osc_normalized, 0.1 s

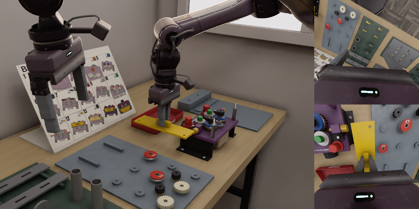R 582 -136 104, -1 0 -100, 0 100 0, 13. L 524 287 304, -4 -14 -99, -36 92 -12, 110. Base. Camera 85 652 541, 51 -77 -38, -82 -57 3

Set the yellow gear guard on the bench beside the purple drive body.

[0.006, -0.003, -0.104, 0.000, 0.000, 0.000, 0.99, 0.000, 0.000, 0.000, 0.000, 0.000, 0.000, -1.00, 0.000, 0.000, 0.000]
